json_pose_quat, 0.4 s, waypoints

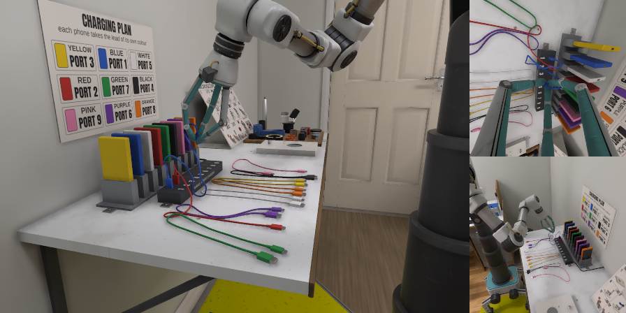R 517 -83 153, 43 -12 -89, 81 -40 44, 1, tips 0 -12 198, 3 3 200, -4 2 200. Base. Camera 214 562 286, 30 -92 -25, -95 -30 -2
{"arm": {"position": [0.517, -0.083, 0.153], "rotation": [0.171, 0.821, 0.522, 0.153], "gripper": 0.001, "thumb": [0.000, -0.012, 0.198], "index": [0.003, 0.003, 0.200], "middle": [-0.004, 0.002, 0.200]}, "base": [0.000, 0.000, 0.000]}

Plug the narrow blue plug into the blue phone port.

{"arm": {"position": [0.535, -0.003, 0.208], "rotation": [0.173, 0.902, 0.369, 0.141], "gripper": 0.050, "thumb": [0.000, 0.016, 0.187], "index": [-0.034, -0.020, 0.176], "middle": [0.034, -0.019, 0.176]}}
